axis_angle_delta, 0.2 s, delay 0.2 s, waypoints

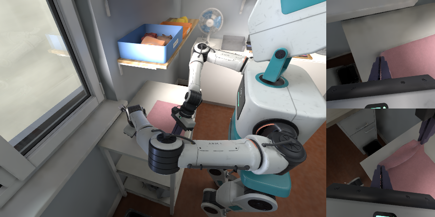R 398 89 867, 27 36 -89, 73 -68 -6, 3. L 607 88 856, 27 -28 -92, -19 -95 24, 5. Base. Camera 254 578 1545, 27 -70 -66, -94 -34 -2

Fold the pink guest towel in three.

right position: 0.0 1.2 -0.9; rotation: -0.99 -0.13 0.00 1.6; gripper: 0.1
left position: -0.2 1.3 -0.6; rotation: 0.27 -0.31 -0.91 8.8; gripper: 0.4
base: 0.0 0.0 0.0
